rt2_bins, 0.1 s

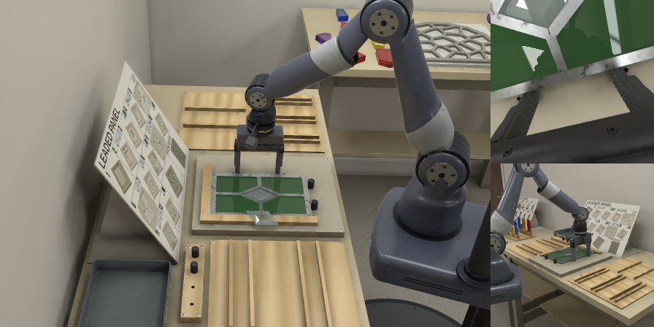R 487 6 14, 0 0 -100, 94 33 0, 90. Base. Camera 161 1225 966, 23 -77 -60, -95 -31 4

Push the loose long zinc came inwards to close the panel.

0 128 128 128 128 128 128 46 128 128 128
